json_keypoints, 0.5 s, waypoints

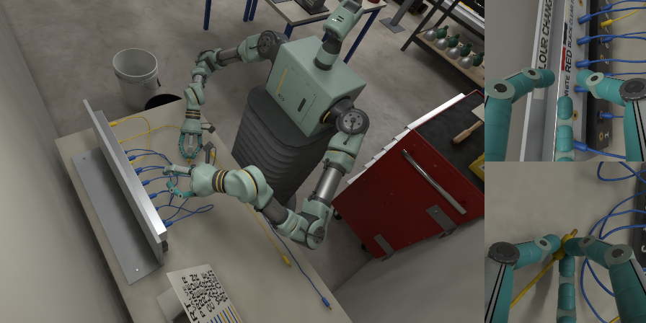R 442 -109 39, 41 65 -63, 90 -20 38, 8, tips 0 -14 146, 7 4 144, -11 9 146. L 610 72 295, 53 -69 -50, -85 -42 -32, 27, tips 0 22 146, 19 -10 147, -18 -11 147. Base. Camera 786 430 1018, -44 -35 -83, -81 55 20
{"right": {"points": [392.6, -187.1, 114.9, 429.5, -105.7, 33.5, 455.1, -111.3, 44.4], "thumb": [0.0, -14.3, 146.2], "index": [6.9, 3.9, 143.6], "middle": [-11.4, 8.9, 146.1]}, "left": {"points": [547.2, 154.6, 354.7, 590.4, 62.2, 287.5, 630.1, 81.8, 302.2], "thumb": [0.0, 21.6, 146.3], "index": [18.5, -10.3, 146.7], "middle": [-18.2, -10.9, 146.5]}, "base": [0.0, 0.0, 0.000]}

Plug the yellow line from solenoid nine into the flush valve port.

{"right": {"points": [392.1, -186.3, 133.9, 430.0, -105.2, 53.0, 453.4, -110.3, 63.0], "thumb": [0.0, -11.8, 145.2], "index": [8.0, 4.4, 144.2], "middle": [-8.7, 5.2, 144.2]}, "left": {"points": [547.0, 154.8, 354.4, 590.7, 62.6, 287.1, 630.4, 82.4, 302.2], "thumb": [0.0, 21.4, 146.5], "index": [18.6, -10.4, 146.3], "middle": [-18.0, -10.1, 146.9]}, "base": [0.0, -0.3, 0.000]}
